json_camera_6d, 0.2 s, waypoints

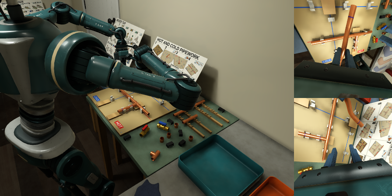R -12 -83 1011, 2 48 88, 41 -80 43, 39. L -124 -136 1101, 8 97 24, 29 21 -93, 14. Base. Camera 683, 1 -82 -58
{"right": {"position": [-0.012, -0.083, 1.011], "rotation": [-0.910, -0.354, 0.216, 0.414, -0.805, 0.426], "gripper": 0.039}, "left": {"position": [-0.124, -0.136, 1.101], "rotation": [0.954, -0.146, 0.260, 0.287, 0.212, -0.934], "gripper": 0.014}, "base": [0.000, 0.000, 0.000]}

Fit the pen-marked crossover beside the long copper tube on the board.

{"right": {"position": [-0.005, -0.074, 1.001], "rotation": [-0.861, -0.408, 0.304, 0.508, -0.703, 0.497], "gripper": 0.039}, "left": {"position": [-0.124, -0.131, 1.101], "rotation": [0.924, -0.192, 0.332, 0.378, 0.307, -0.873], "gripper": 0.000}, "base": [0.000, 0.000, 0.000]}
